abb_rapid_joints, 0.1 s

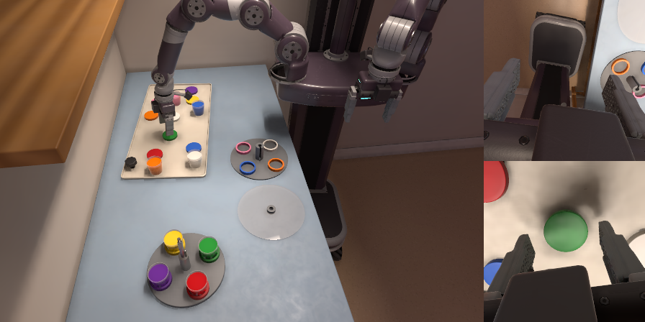R joints 90 49 22 85 10 19 -37, 76 -638 58, 6 -11 -99, -89 -46 0, 74. L joints -34 0 28 96 0 56 34, 350 -6 323, 0 0 -100, 0 -100 0, 94. Torso joints 764. Base. Camera 1038 -337 853, -70 -1 -72, -1 100 0
T_ROB_R: MoveAbsJ [89.6,48.6,22.2,84.7,10.3,18.6,-36.7], vmax, fine, tool0;
T_ROB_R: g_MoveTo 73.6;
T_ROB_L: MoveAbsJ [-33.7,0.0,27.8,96.5,0.1,55.6,33.7], vmax, fine, tool0;
T_ROB_L: g_MoveTo 94.0;
Set_torso [764.3];
Set_base [0.0,0.0,0.0];

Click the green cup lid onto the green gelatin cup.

T_ROB_R: MoveAbsJ [89.5,51.9,23.2,82.6,11.6,16.4,-37.8], vmax, fine, tool0;
Set_base [-0.1,0.0,0.0];
